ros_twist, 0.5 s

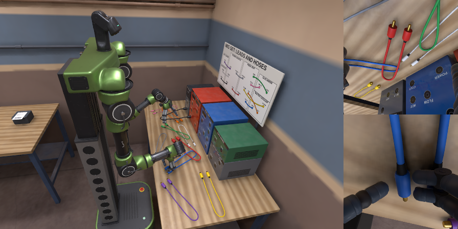R 339 -77 11, -12 -9 -99, 51 -86 2, 26, tips 0 -22 129, 12 21 130, -12 21 130. L 429 261 201, 22 -31 -93, 82 58 0, 126, tips 0 75 146, 12 -74 147, -12 -74 147. Base. Camera 154 -920 1061, 19 80 -56, 98 -20 4

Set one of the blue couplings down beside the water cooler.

right_twist: {linear: {x: -0.013, y: 0.016, z: -0.006}, angular: {x: 0.00, y: 0.00, z: 0.00}}
right_gripper: {position: 0.026}
right_thumb: {thumb_x: 0.000, thumb_y: 0.000, thumb_z: 0.000}
right_index: {index_x: 0.000, index_y: 0.000, index_z: 0.000}
right_middle: {middle_x: 0.000, middle_y: 0.000, middle_z: 0.000}
left_twist: {linear: {x: 0.000, y: 0.000, z: 0.000}, angular: {x: 0.00, y: 0.00, z: 0.00}}
left_gripper: {position: 0.126}
left_thumb: {thumb_x: 0.000, thumb_y: 0.000, thumb_z: 0.000}
left_index: {index_x: 0.000, index_y: 0.000, index_z: 0.000}
left_middle: {middle_x: 0.000, middle_y: 0.000, middle_z: 0.000}
cmd_vel: {linear: {x: 0.000, y: 0.000}, angular: {z: 0.000}}
